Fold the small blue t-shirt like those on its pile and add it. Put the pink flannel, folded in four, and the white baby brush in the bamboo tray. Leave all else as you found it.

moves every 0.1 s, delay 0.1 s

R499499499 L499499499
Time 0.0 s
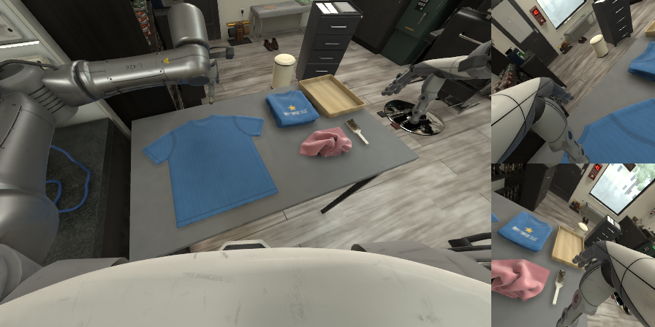C558 R613577350500600500495500600104t509490633i525612635m507613635r489613631e625479253 L476590387500600500505500400104t509510633i525388635m506387635r489387631e396554324

B496498505
B486492517
B473484533
B461477547
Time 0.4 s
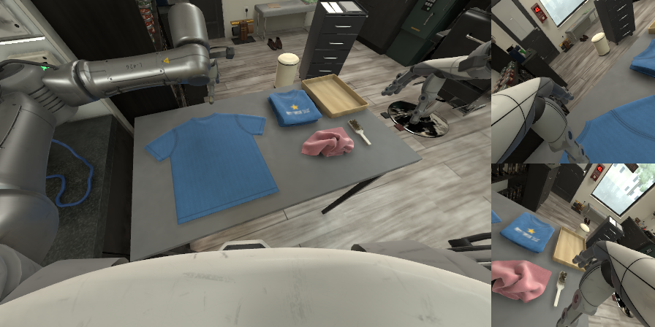C558 R614578349500600499495501600104t509490633i525612635m507613635r489613631e626479251 L476591387500600499505499400104t509510633i525388635m506387635r489387631e398553325

B454472557
R501498496 B451470561
B452471559
B458475552
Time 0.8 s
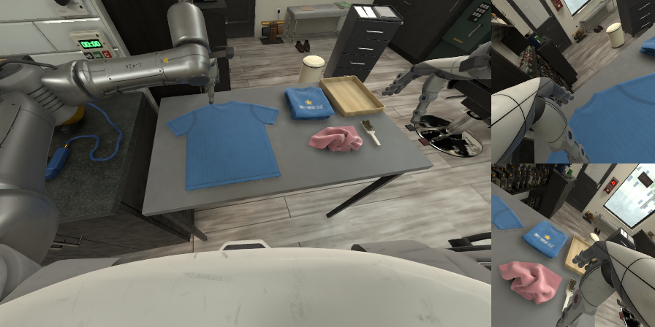C558 R613577350500600500495500600104t509490633i525612635m507613635r489613631e625479253 L476590387500600500505500400104t509510633i525388635m506387635r489387631e397553329

B467481541
B480488525
hold
hold
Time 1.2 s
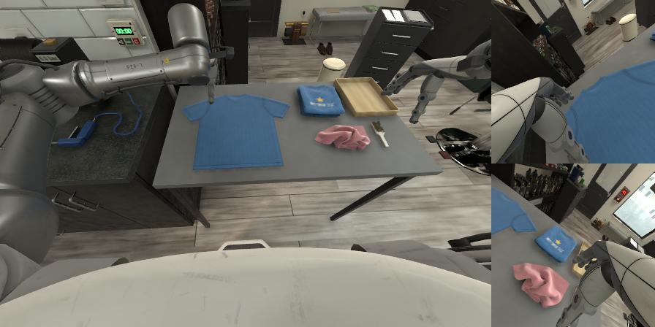C558 R613577351500600500495500600104t509490633i525612635m507613635r489613631e625479255 L476590388500600500505500400104t509510633i525388635m506387635r489387631e396554326

hold
hold
hold
hold
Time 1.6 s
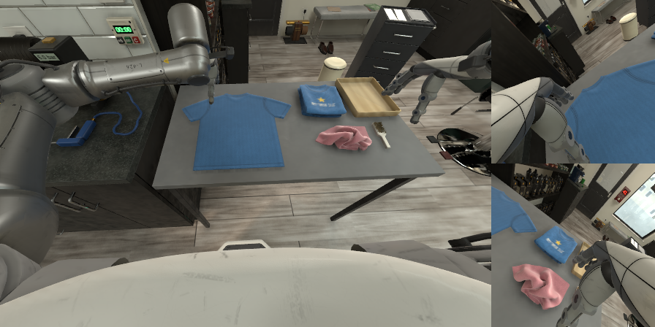C558 R613577350500600500495500600104t509490633i525612635m507613635r489613631e626479252 L476591387500600500505500400104t509510633i525388635m506387635r489387631e397553323

hold
hold
hold
hold
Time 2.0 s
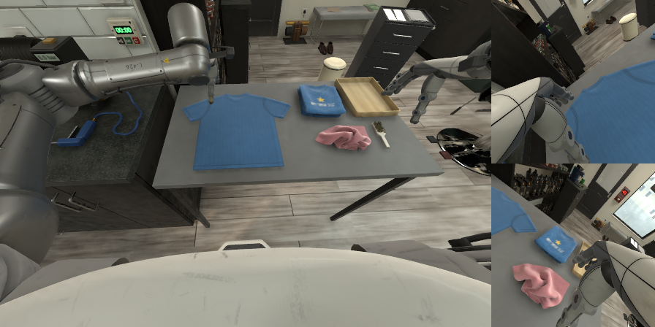C558 R613578350500600500495500600104t509490633i525612635m507613635r489613631e625479253 L476590387500600500505500400104t509510633i525388635m506387635r489387631e397553324

hold
R499495498e500497503 L499496499e501497501
R499489499e500491503 L499489499e501491501
R499481499e500484503 L499481499e501483501
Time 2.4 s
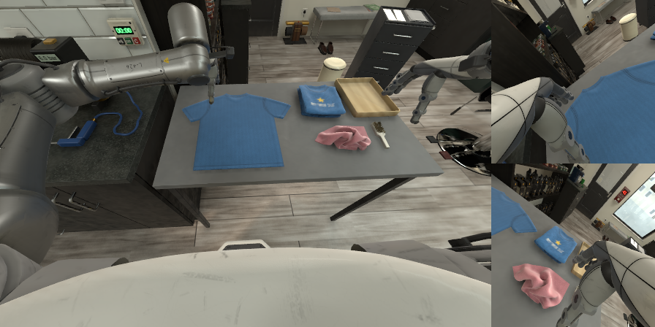C558 R613577350500600500495500600104t509490633i525612635m507613635r489613631e625480253 L476590387500600500505500400104t509510633i525388635m506387635r489387631e396554324

R499475498e499479501 L499475498e501478501
R499472498e499477501 L499473499e501477501
R499474499e499478502 L499475499e501478501
R499477499e500479503 L499478499e501480501
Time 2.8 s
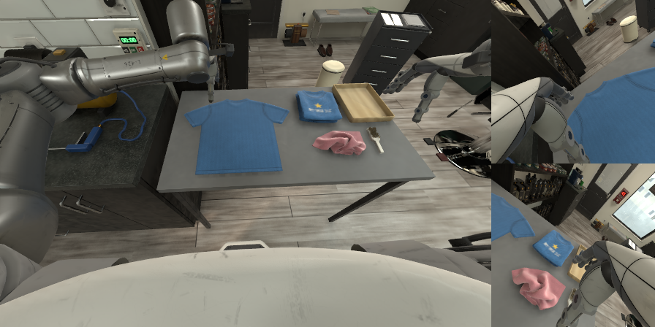C558 R613576350500600500495500600104t509490633i525612635m507613635r489613631e625480252 L476589387500600500505500400104t509510633i525388635m506387635r489387631e397554324

R499479499e500480503 L499479499e501480500
R499479499e501480503 L499479499e501480501
R499479498e501480504 L499479499e501480500
R499479498e501479504 L499480498e501481500
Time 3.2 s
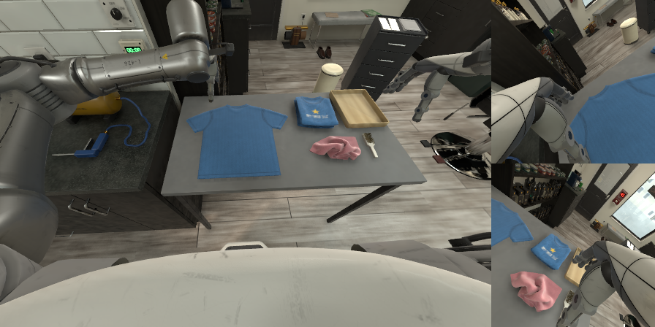C558 R613576350500600500495500600104t509490633i525612635m507613635r489613631e625480252 L476589387500600500505500400104t509510633i525388635m506387635r489387631e397553324

R499483498e502481506 L499484498e501483500
R499491499e501489506 L499491499
hold
hold
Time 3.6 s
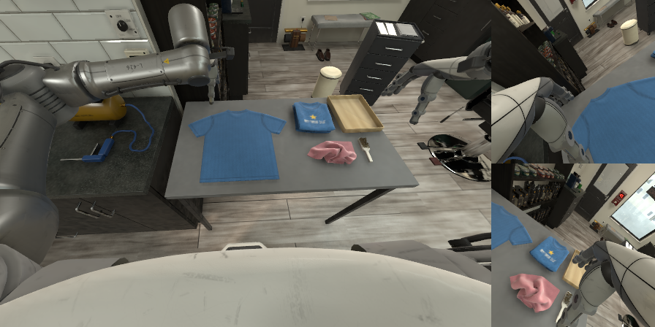C558 R613578350500600500495500600104t509490633i525612635m507613635r489613631e626479253 L476590387500600500505500400104t509510633i525388635m506387635r489387631e397554324

L499498499
hold
Lt500499500i500501500m500501500r500501500
R499498498 L497501500500502500500t501496501i500504501m500505500r500505500
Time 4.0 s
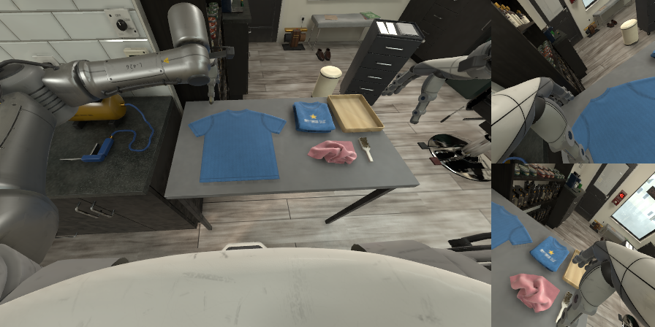C558 R613578350500600500495500600104t509490633i525612635m507613635r489613631e625479253 L476590387500600500505500400104t509510633i525388635m506387635r489387631e397553324

L494505501500506500500t501493500i500507500m500508500r500508500
L491509502500510500500t502491500i500509500m500510500r500510500
L488511503500513500500t502490500i500510500m500510500r500510500
L486514505500516499500t502490500i500510500m500510500r500510500
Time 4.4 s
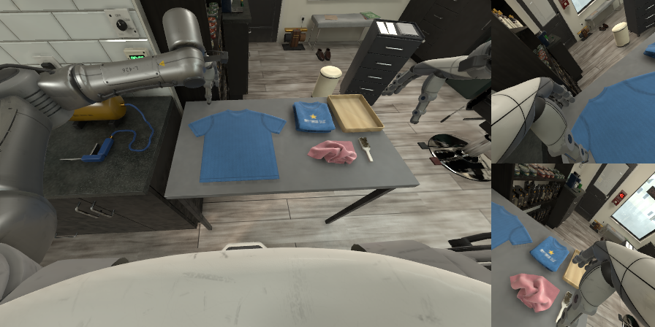C558 R613577350500600500495500600104t509490633i525612635m507613635r489613631e625479253 L474593388499600500495500400087t510501634i525397635m506397635r489397631e394555322

L484516506501518499500t502490500i500511500m500511500r500510500
L484518506501518499500t502489500i500511500m500511500r500511500
L484518506500518499500t502489500i500510500m500511500r500511500
L484518506500519500500t500498500i500501500m500501500r500506500
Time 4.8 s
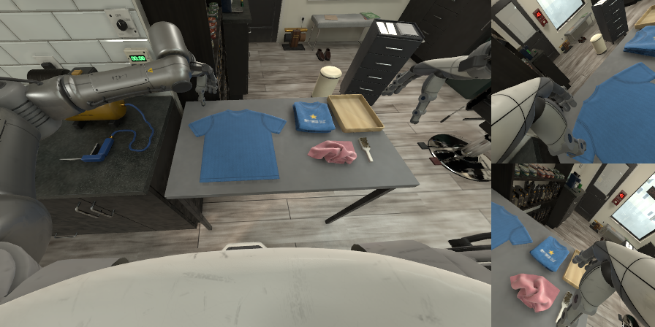C558 R613577350500600500495500600104t509490633i525612635m507613635r489613631e625479253 L468601391500600500470500405060t512488634i525411636m506411635r489410631e387558317

L484518506500519500500t501488499i500507499m500503499r500505500
L484518505500519499500t500500501i500503500m500502500r500501500e492501493
L484517505500519499500t500498500i500505500m500505500r500503500e494499495
L484517506500518499500t500499500i500501500m500500501e497498498
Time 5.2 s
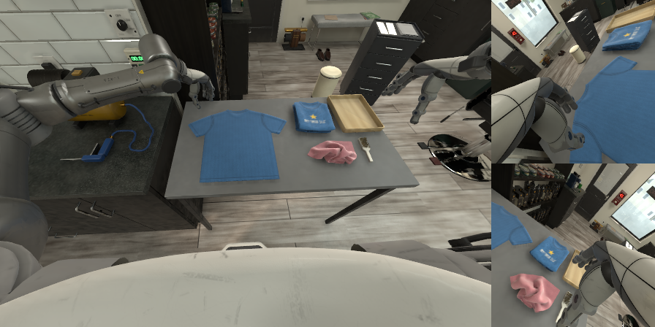C558 R613578350500600500495500600104t509490633i525612635m507613635r489613631e626480253 L462609394500600499444499417048t513481634i525417635m506415635r489416631e383560313

L483518506500518500500t501483497i499508499m500503499e499501499
L484517506501518500500t500499500i500501500m500502500
L485517506500519500500i500499500
L484517506500519500500
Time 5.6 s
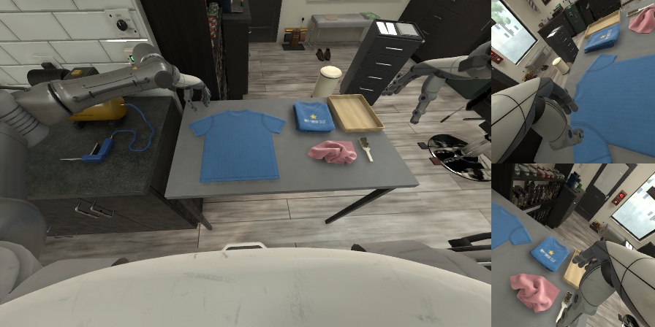C558 R613577350500600500495500600104t509490633i525612635m507613635r489613631e626479253 L455616397500600500424500435038t515475633i524421635m506418635r489418631e381559312

L484517506500519500500
L485517506500519500500
L485517506500519500500
L484517506500518500500
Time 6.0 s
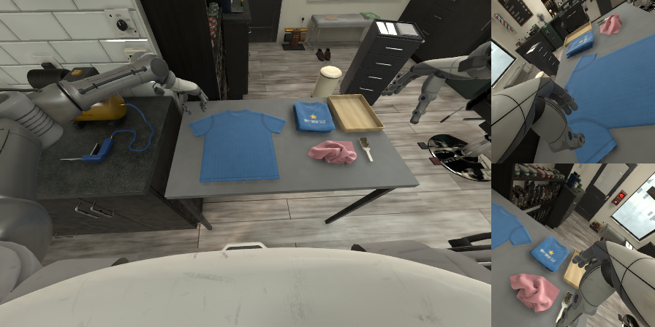C558 R613577350500600500495500600104t509490633i525612635m507613635r489613631e626479253 L449624400500600499409500458045t514480634i525419635m506419635r489418631e385563314

L484517506500518500500
L486516505500518500500
L488515505501516500500
L490512504501513501500
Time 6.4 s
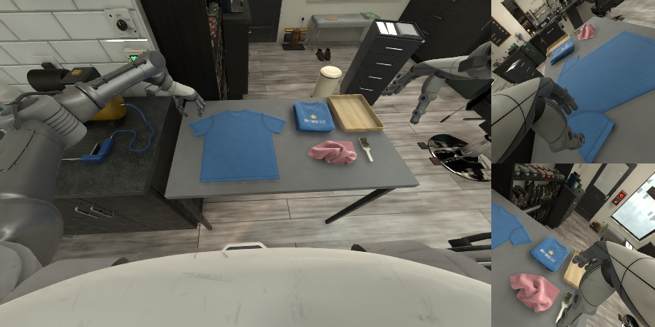C558 R613577350500600500495500600104t509490633i525612635m507613635r489613631e626479253 L443631403501600499402501481045t514480634i525419635m506419635r489418631e392568319

L492508502500510501500
L495503500
hold
hold
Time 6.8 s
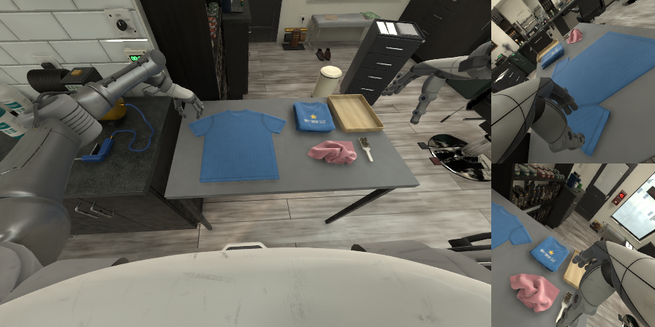C558 R613578350500600500495500600104t509490633i525612635m507613635r489613631e625479252 L440635404501600500400501495045t514480634i525419635m506419635r489418631e399570322

L500499499
hold
hold
R500499499
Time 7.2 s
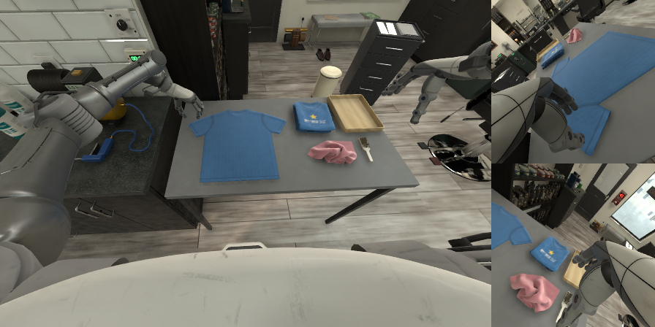C558 R613577350500600500495500600104t509490633i525612635m507613635r489613631e625479252 L440635404500600500400500495045t514480634i525419635m506419635r489418631e399570322

R500499500501500501500
R500498501503500503500
R501498503505500504500
R502499506506499505500e517516498
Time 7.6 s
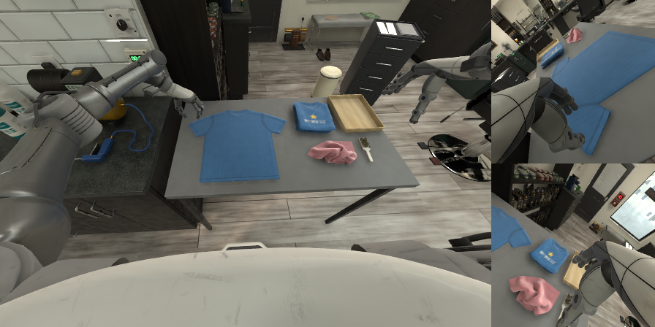C558 R614577350498600501495498600104t509490633i525612635m507613635r489613631e628481252 L440635404500600500400500495045t514480634i525419635m506419635r489418631e399570322

R502500508507499506500e520520498
R501502510508500508500e525527497
R500504512509500509500e528533497
R499506514510500510500e530539499
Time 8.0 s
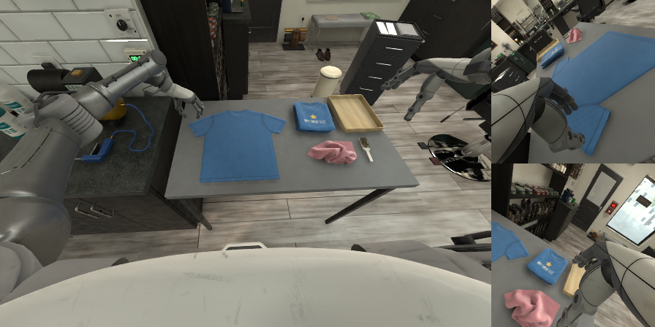C558 R614578356487598512495487599104t509490633i525612635m507613635r489613631e636489249 L440635404500600500400500495045t514480634i525419635m506419635r489418631e399570322

R497509516510500510500
R494513519510500510500
R489518521509499509500
R482521523508498509500
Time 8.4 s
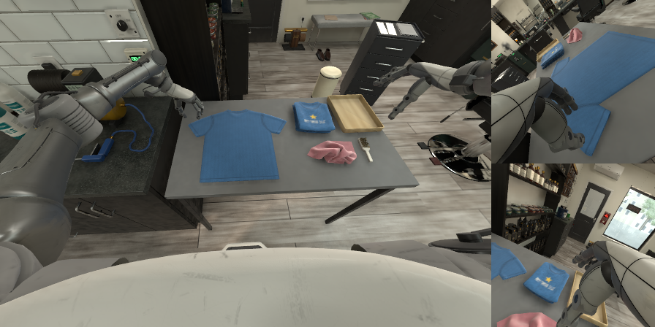C558 R611583364473593525497473596104t509490633i525612635m507613635r489613631e648507249 L440635404500600500400500495045t514480634i525419635m506419635r489418631e399570322

R474526525507498509500
R464529526506497508500e513567531
R448532529504494506500e507570541
R437537527502491504500e498567549
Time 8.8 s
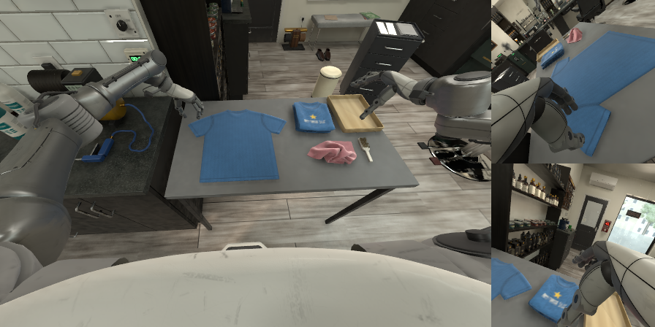C558 R599594376460586531497464593104t509490633i525612635m506613635r489613631e656532258 L440635404500600500400500495045t514480634i525419635m506419635r489418631e399570322

R426534524501489502500e488560555
R414532519500486500500e479557560 Le504499503
R403529511499483497500e470550563
R395525502499480495500e461540566
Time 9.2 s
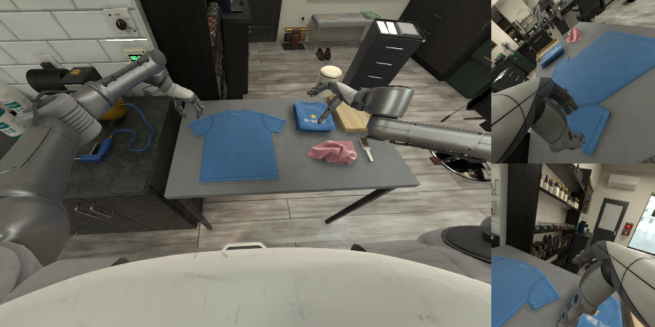C558 R567608385453585523481464591104t509490633i525612635m506613635r489613631e652557279 L440635404500600500400500495045t514480634i525419635m506419635r489418631e399570322

R391523492500477493500e454533565
R390519482500475491500e448525563
R393515472501473490500e443515560
R399513462502471489500e439509555
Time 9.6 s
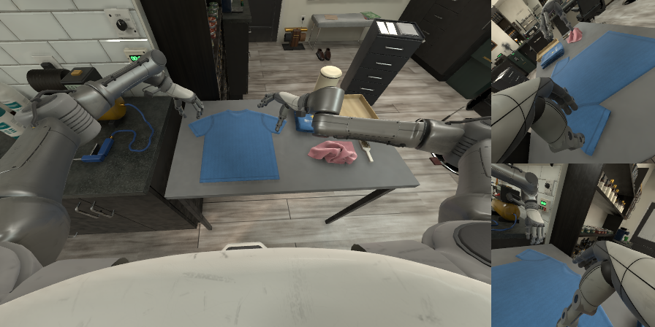C558 R522619381457590507448469580104t509490633i525612635m506613635r489613631e634571306 L440635404500600500400500495045t514480634i525419635m506419635r489418631e399569322

R408511455503471488500e438502549
R418510450504471488500e437497543
R430510448504471488500e440493536
R442510448504473488500e442490530
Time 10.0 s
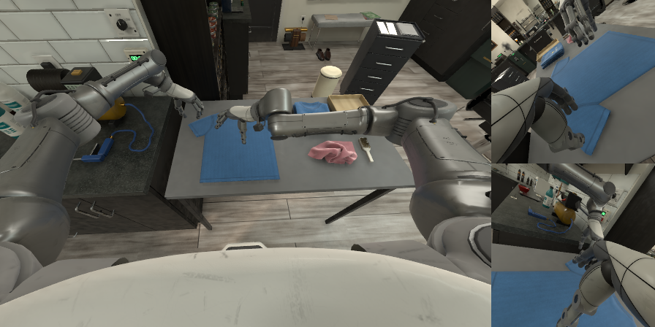C558 R486624362473596496416478549104t509490633i525612635m506613635r489613631e609573326 L440635404500600500400500495045t514480634i525419635m506419635r489418631e399569322

R453509451505475489500e447488524
R463508455505477490500e451486519
R472507460504480491500e458488514
R479506465504483492500e465490510
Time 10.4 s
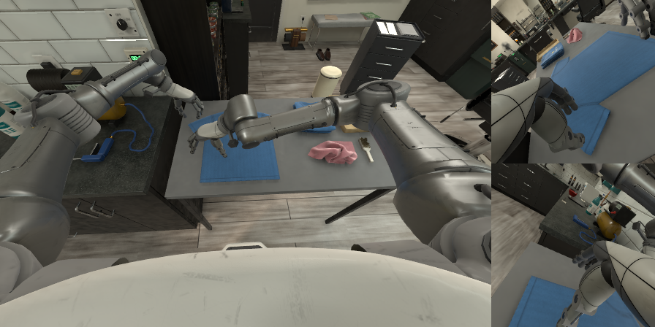C558 R468629342491600497401491515104t509490633i525612635m506613635r489613631e587569337 L440635404500600500400500495045t514480634i525419635m506419635r489418631e399569322

R486506473503486494500e471491507
R492504480502490496500e480494504
R496502488501494498500
R499500493
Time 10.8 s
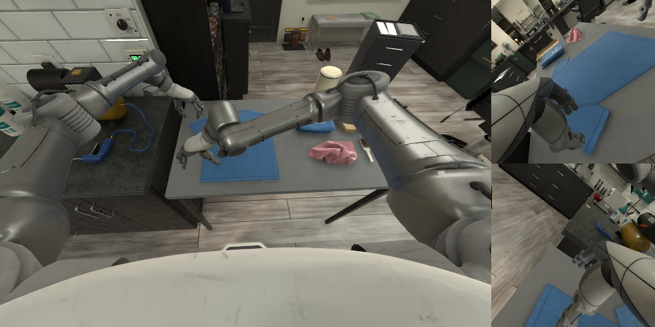C558 R463631333499600500400499498104t509490633i525612635m506613635r489613631e575566340 L440635404500600500400500495045t514480634i525419635m506419635r489418631e399569322

hold
R501499499500500500500
hold
hold
hold
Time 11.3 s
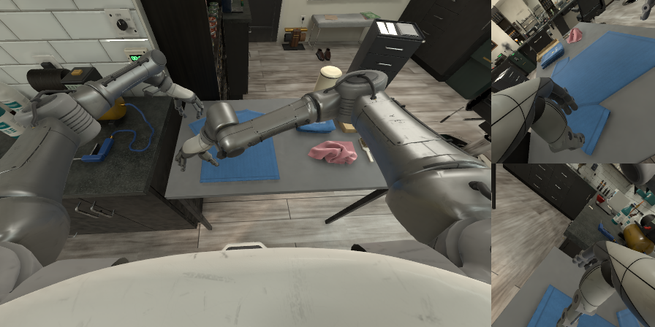C558 R462632332500600500400500495104t509490633i525612635m506613635r489613631e574566340 L440635404500600500400500495045t514480634i525419635m506419635r489418631e399569322

hold
R502498498
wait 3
R501500499t500502501i500498501m500498500r500498500 L501500498t500498500i500501500m500502500r500502500
R501502499t501506501i500494501m500494500r500494500 L500501499t500496500m500501500r500503500
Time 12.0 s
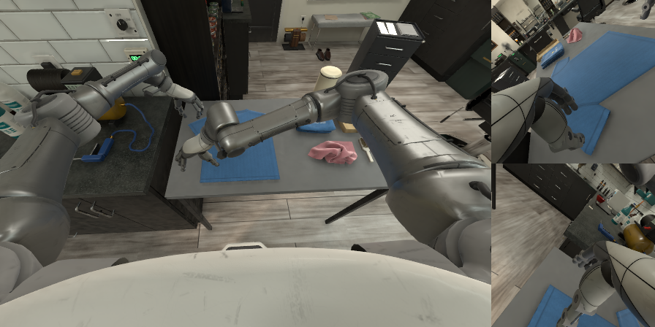C558 R462631331500600500400500495104t509490633i525612635m506613635r489613631e574565340 L440635404500600500400500495045t514480634i525419635m506419635r489418631e399569322

R501504499t501508500i500491500m500491500r500491500 L500502499500501499500t501485497i500508499m500504499r500503500
R501505499t502510500i500492499m500490500r500490500 L501502499t500499500i500502500m500502500
R500505499t502510500m500489500r500490500 L500504498t500493499i500504500m500503500
R500506499500500499500t502510500i500495499m500489500r500490500 L499504498t499506502i500498501m500500501
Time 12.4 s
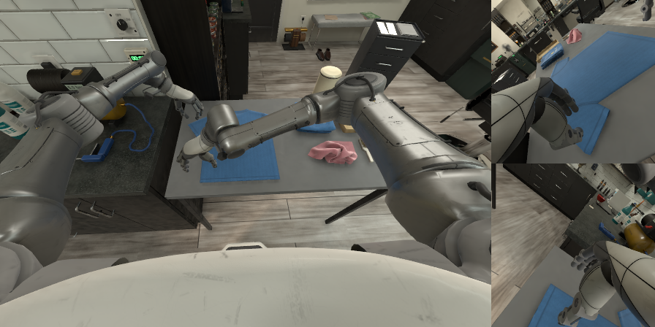C558 R462633332500600500400500495087t510499634i525601636m506604635r489604631e574567340 L440636404501600500400501496031t515471633i525424635m506422635r489421631e400570322

R500507499t502510500i500493500m500489500r500489500 L499504499500500499500t499504501
R500507499t502510500i500490500m500489500r500489500 L500504499m500499500
R501507499t502511500i500490500m500489500r500489500 L500505499
R501506499t502511500i500489500m500489500r500489500 L500505499501500500500
